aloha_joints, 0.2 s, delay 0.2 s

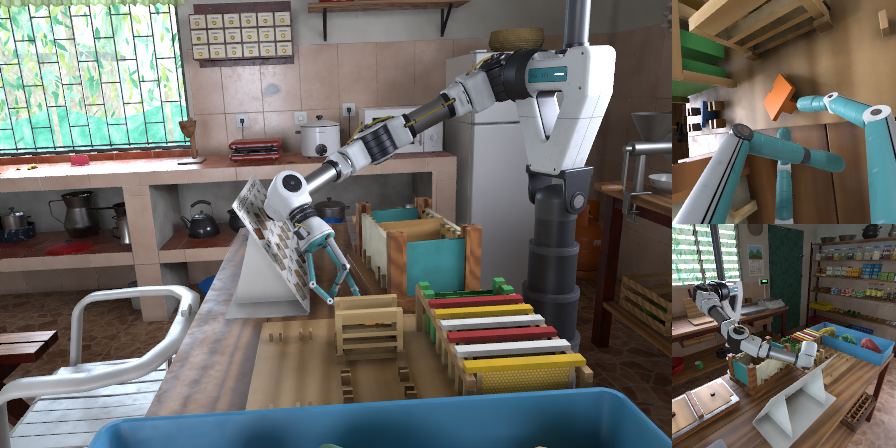R joints 64 20 -79 45 -67 78 -102, 588 27 56, -29 59 -75, 32 -68 -66, 52, tips 0 53 154, 19 11 200, -19 11 200. Torso joints 420. Base. Camera 986 940 496, -36 -90 -26, -92 38 -4
[1.116, 0.356, -1.382, 0.786, -1.165, 1.361, -1.772, 0.30, 0.000, 0.053, 0.154, 0.019, 0.011, 0.200, -0.019, 0.011, 0.200, 0.420, 0.000, 0.000, 0.000]

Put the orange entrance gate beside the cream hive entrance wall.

[1.079, 0.322, -1.389, 0.769, -1.172, 1.322, -1.777, 0.30, 0.000, 0.053, 0.154, 0.019, 0.011, 0.200, -0.019, 0.011, 0.200, 0.419, 0.000, 0.000, 0.000]
